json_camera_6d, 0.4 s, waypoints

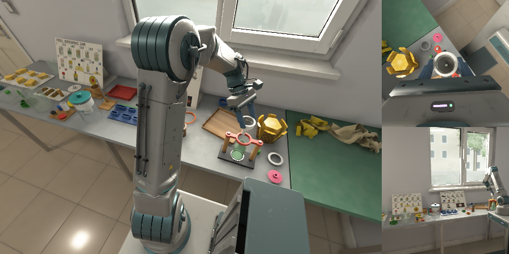R 227 -23 648, 37 87 34, -76 49 -43, 59. Base. Head -72 49. Camera 734, 0 -66 -75
{"arm": {"position": [0.227, -0.023, 0.648], "rotation": [0.542, 0.095, -0.835, -0.755, 0.491, -0.434], "gripper": 0.059}, "base": [0.000, 0.000, 0.000], "head": [-1.248, 0.850]}

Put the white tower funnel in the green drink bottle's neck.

{"arm": {"position": [0.233, -0.017, 0.642], "rotation": [0.522, 0.110, -0.846, -0.777, 0.471, -0.418], "gripper": 0.049}, "base": [0.001, 0.000, 0.001], "head": [-1.248, 0.850]}
